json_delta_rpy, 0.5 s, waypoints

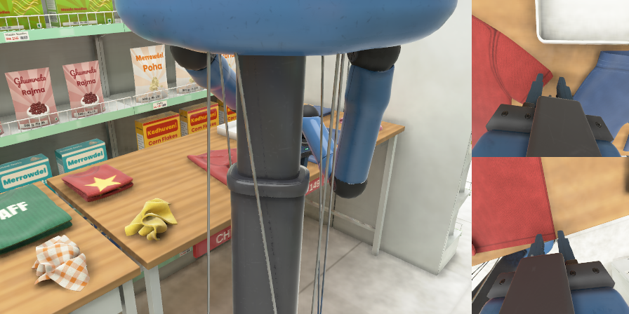R 418 -50 835, 9 9 -99, 71 -71 0, 30. L 708 112 835, 13 14 -98, 71 -70 0, 30. Base. Camera -890 -82 1454, 90 18 -40, 19 -98 -1

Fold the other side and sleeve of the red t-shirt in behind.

{"right": {"position": {"x": -0.2, "y": 3.1, "z": -8.1}, "rotation": {"roll": -0.5, "pitch": 0.5, "yaw": 0.6}, "grip": 0.31}, "left": {"position": {"x": 0.8, "y": 9.7, "z": -7.8}, "rotation": {"roll": -0.7, "pitch": 0.3, "yaw": 0.9}}}
